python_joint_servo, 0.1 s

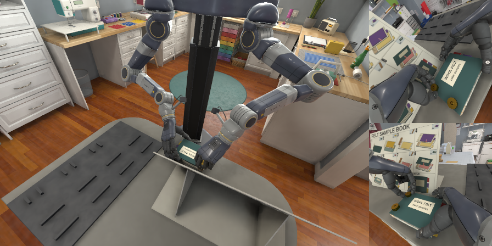R joints 85 30 -129 109 -8 -37 92, 435 -27 27, 22 66 -72, 97 -25 7, 96, tips 19 -8 124, 21 112 120, 1 102 124, -14 114 118, -28 111 98. L joints 40 72 -104 91 67 -40 7, 505 63 42, 0 0 -100, -65 76 0, 16, tips 17 -30 125, 25 -64 126, 6 -57 124, -10 -40 64, -22 -39 58. Torso joints 522. Base. Camera 883 -4 597, -73 -5 -69, -14 99 7
right.servo_j([1.485, 0.529, -2.251, 1.900, -0.136, -0.637, 1.604])
right.gripper.move(0.096)
right.move_thumb(0.019, -0.008, 0.124)
right.move_index(0.021, 0.112, 0.120)
right.move_middle(0.001, 0.102, 0.124)
right.move_ring(-0.014, 0.114, 0.118)
right.move_little(-0.028, 0.111, 0.098)
left.servo_j([0.703, 1.257, -1.808, 1.583, 1.166, -0.703, 0.130])
left.gripper.move(0.016)
left.move_thumb(0.017, -0.030, 0.125)
left.move_index(0.025, -0.064, 0.126)
left.move_middle(0.006, -0.057, 0.124)
left.move_ring(-0.010, -0.040, 0.064)
left.move_little(-0.022, -0.039, 0.058)
torso.move(0.522)
base.move(0.000, 0.000, 0.000)

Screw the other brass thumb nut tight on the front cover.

right.servo_j([1.483, 0.530, -2.249, 1.899, -0.134, -0.636, 1.602])
right.gripper.move(0.085)
right.move_thumb(0.018, 0.000, 0.126)
right.move_index(0.021, 0.113, 0.120)
right.move_middle(0.002, 0.092, 0.125)
right.move_ring(-0.012, 0.114, 0.118)
left.servo_j([0.702, 1.218, -1.791, 1.635, 0.946, -0.779, 0.418])
left.gripper.move(0.031)
left.move_thumb(0.015, -0.023, 0.124)
left.move_index(0.024, -0.071, 0.125)
left.move_middle(0.007, -0.071, 0.125)
left.move_ring(-0.010, -0.040, 0.066)
left.move_little(-0.021, -0.039, 0.058)
